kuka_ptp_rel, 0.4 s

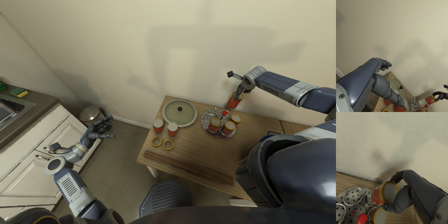R joints 73 93 -108 73 64 -54 62, 516 -577 236, -4 -2 -100, 66 -76 -1, 63, tips 15 7 124, 24 85 125, 6 86 125, -10 43 56, -22 42 51. L joints 18 0 19 95 86 -80 3, 453 193 255, 18 -98 -7, -98 -18 0, 96, tips 15 12 123, 21 -106 124, 4 -106 125, -12 -107 121, -27 -103 103. Torso joints 689. Base. Camera 106 -20 743, 60 -14 -79, -23 -97 0

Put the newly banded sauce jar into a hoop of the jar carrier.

R: PTP_REL {A1 -0.05, A2 -2.09, A3 -0.95, A4 -1.33, A5 -1.59, A6 1.95, A7 -0.20}
R: GRIP(48.1)
L: PTP_REL {A1 -0.03, A2 -0.07, A3 0.00, A4 0.07, A5 0.02, A6 0.04, A7 -0.01}
